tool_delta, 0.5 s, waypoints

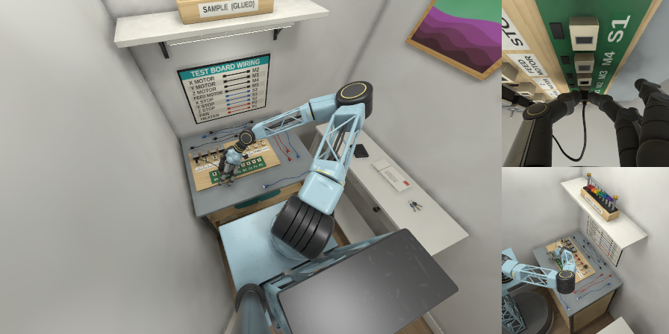R -173 843 517, -58 77 -25, 33 -6 -94, 8, tips 0 -18 175, 30 95 176, 0 13 177, -30 95 176. Base. Camera 900, 0 84 54, 100 0 0

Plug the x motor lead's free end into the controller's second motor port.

R497500497500500500492t500521491i500500500m500465481r500499500 B500500500
